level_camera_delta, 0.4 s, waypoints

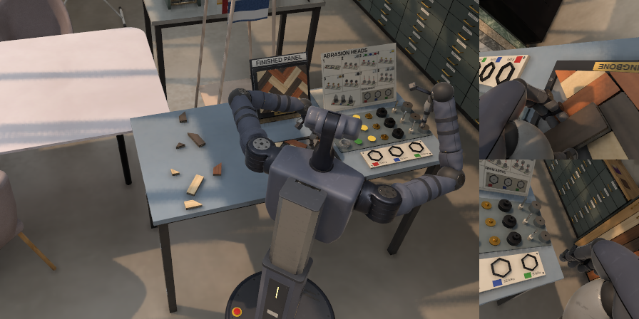R 788 1170 1399, 0 100 0, 47 0 88, 96, tips 15 -12 123, 21 106 124, 4 106 125, -13 107 122, -28 104 102. L 428 1488 1525, 0 100 0, -90 0 44, 30, tips 15 -23 124, 24 -69 125, 7 -69 125, -10 -42 56, -22 -42 51. Base. Camera 1530, 3 72 69, 100 -5 0

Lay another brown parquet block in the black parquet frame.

R500500500t500500500 L500505500494503488486t501483496i499508498m500509497r500500500l500500500 B500500500
